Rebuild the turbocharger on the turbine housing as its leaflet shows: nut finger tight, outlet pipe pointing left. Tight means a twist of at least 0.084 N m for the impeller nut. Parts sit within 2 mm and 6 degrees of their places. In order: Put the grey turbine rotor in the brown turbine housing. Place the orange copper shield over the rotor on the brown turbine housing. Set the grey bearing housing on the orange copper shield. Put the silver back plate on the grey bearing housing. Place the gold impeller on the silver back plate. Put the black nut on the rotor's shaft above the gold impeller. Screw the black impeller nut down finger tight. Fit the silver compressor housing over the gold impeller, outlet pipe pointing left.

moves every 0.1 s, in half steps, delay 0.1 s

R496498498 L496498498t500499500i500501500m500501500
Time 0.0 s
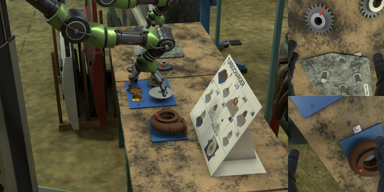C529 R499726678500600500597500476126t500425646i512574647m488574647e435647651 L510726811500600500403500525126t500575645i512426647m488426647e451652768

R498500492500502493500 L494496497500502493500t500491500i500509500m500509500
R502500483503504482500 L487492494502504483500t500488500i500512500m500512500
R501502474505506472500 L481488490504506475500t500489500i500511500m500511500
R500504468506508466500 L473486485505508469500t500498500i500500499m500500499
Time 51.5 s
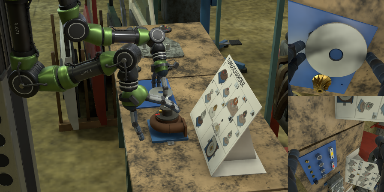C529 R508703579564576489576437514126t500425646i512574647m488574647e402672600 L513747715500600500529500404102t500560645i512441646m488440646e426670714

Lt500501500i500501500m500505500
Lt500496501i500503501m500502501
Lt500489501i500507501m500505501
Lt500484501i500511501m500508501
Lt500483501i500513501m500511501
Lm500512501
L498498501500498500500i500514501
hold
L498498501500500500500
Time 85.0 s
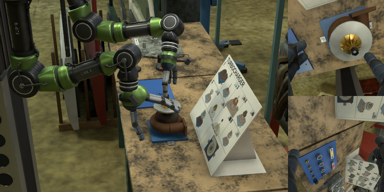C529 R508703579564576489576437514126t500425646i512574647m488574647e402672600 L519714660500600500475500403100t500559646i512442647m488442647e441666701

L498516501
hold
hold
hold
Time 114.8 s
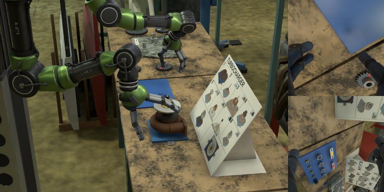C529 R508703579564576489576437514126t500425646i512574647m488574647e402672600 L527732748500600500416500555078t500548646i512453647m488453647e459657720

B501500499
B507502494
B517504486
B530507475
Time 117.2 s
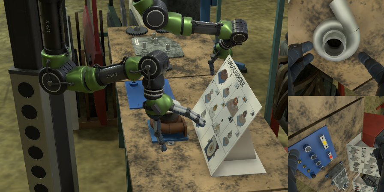C529 R525703560561576476578437498126t500425646i512574647m488574647e427672603 L579732722500600500430500571078t500548646i512453647m488453647e508657708

L502510499
L502522499
L501534497
L499540498
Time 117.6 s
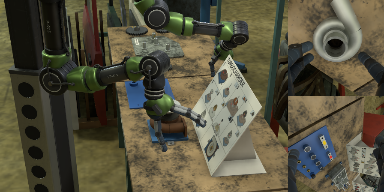C529 R526703560561576476578437498126t500425646i512574647m488574647e427672603 L580734721500600500429500571078t500548646i512453647m488453647e509657708

L499540498
L499536498
L497528499
L497518499
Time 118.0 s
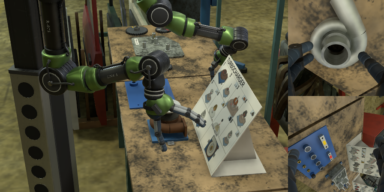C529 R526703560561576476578437498126t500425646i512574647m488574647e427672603 L580741721500600500429500571078t500548646i512453647m488453647e512655708

L497510499
hold
hold
Lt500497500i500504500m500504500
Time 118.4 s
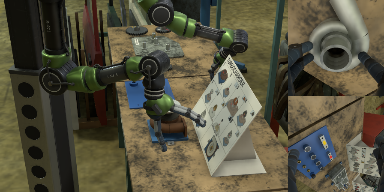C529 R526703560561576476578437498126t500425646i512574647m488574647e427672603 L580743721500600500430500571078t500548646i512453647m488453647e513654708

Lt500496500m500505500
Lt500496500i500504500
Lt500496500i500505500m500505500
Lt500496500m500505500
Lt500495500i500505500m500505500
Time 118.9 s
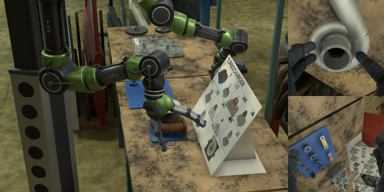C529 R526703560561576476578437498126t500425646i512574647m488574647e427672603 L580743721500600500430500571068t500543646i512458647m488459647e513654708

Lt500495500i500505500m500505500
Lt500495500i500505500m500505500
Lt500495500i500505500m500505500
Lt500495500i500505500m500505500
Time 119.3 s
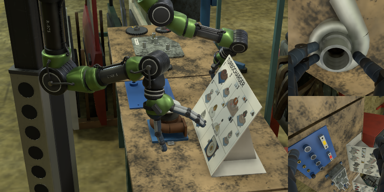C529 R526703560561576476578437498126t500425646i512574647m488574647e427672603 L580743721500600500430500571056t500538646i512464647m488464647e513654708

Lt500495500i500505500m500505500
Lt500494500i500506500m500505500
Lt500494500i500506500m500505500
Lt500500499i500506500m500506500
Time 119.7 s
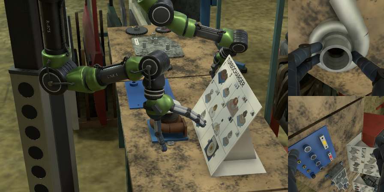C529 R526703560561576476578437498126t500425646i512574647m488574647e427672603 L580743721500600500430500571045t500532646i512469647m488470647e513654708

Lt500494498i500504499m500504499
Lt500484495i500511497m500511497
Lt500473491i500518494m500518494
Lt500471490i500520494m500521494
Li500521493
Lm500521494
hold
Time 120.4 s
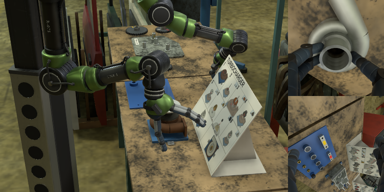C529 R526703560561576476578437498126t500425646i512574647m488574647e427672603 L580743721500600500430500571041t500530645i512472646m488472647e513654708

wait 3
L497494499
L496494498
hold
hold
L497494499
hold
hold
L498484501
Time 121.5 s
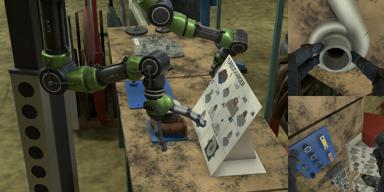C529 R526703560561576476578437498126t500425646i512574647m488574647e427672603 L580743721500600500430500571041t500530645i512472647m488472647e512654708

L498472504
L496452509500502500500
L491438512500506500500
L483432510500516500500
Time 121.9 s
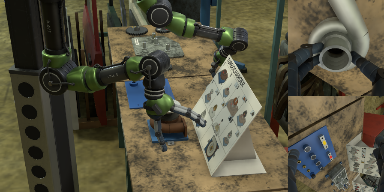C529 R526703560561576476578437498126t500425646i512574647m488574647e427672603 L580740721500600500430500571041t500530645i512472646m488472647e511655708

L472438504500526500500
L461448497500536500500
L454458492500542500500
L448462491502546499500
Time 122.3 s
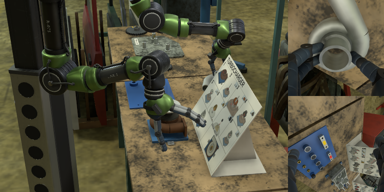C529 R526703560561576476578437498126t500425646i512574647m488574647e427672603 L577731723500600499439501579041t500530645i512472646m488472647e502660708

L448466491502548499500
L448466491502550499500
L448466491501550502500
L448466491501548502500
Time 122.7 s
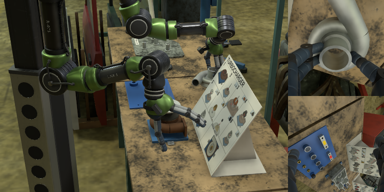C529 R526703560561576476578437498126t500425646i512574647m488574647e427672603 L570726721501600499461501592041t500530645i512472646m488472647e489666707

L449466492500548500500
L448466491500548500500
L447466492502550499500
L447466492502550499500
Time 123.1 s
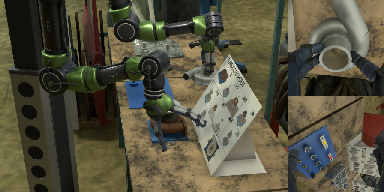C529 R526703560561576476578437498126t500425646i512574647m488574647e427672603 L562721719500600499487501599041t500530645i512472647m488472647e478670707

L448466493502548499500
L448466493500548500500
L449466492500548500500t500474491m500522492
L448468491500550500500
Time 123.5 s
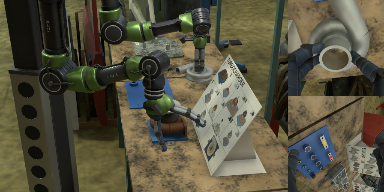C529 R526703560561576476578437498126t500425646i512574647m488574647e427672603 L554716718500600500514500599041t500530645i512472646m488472647e466672708

L449466488500550500500
L449466483500550500500
L451466480500548500500
L453468474500548500500
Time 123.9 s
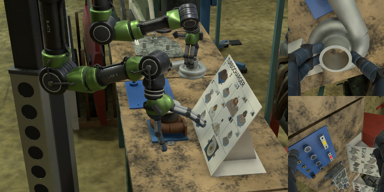C529 R526703560561576476578437498126t500425646i512574647m488574647e427672603 L546712716500600500541500591041t500530645i512472646m488472646e454672709

L456472468500548500500
L457474458499548498500
L459474450499548498500
L461476441499550498500
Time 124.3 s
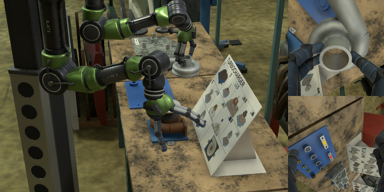C529 R526703560561576476578437498126t500425646i512574647m488574647e427672603 L540707711499600500564500577041t500530645i512472646m488472646e445671710

L462478434500550500500
L463478429500550500500
L464478426500548500500
L463478424500548500500
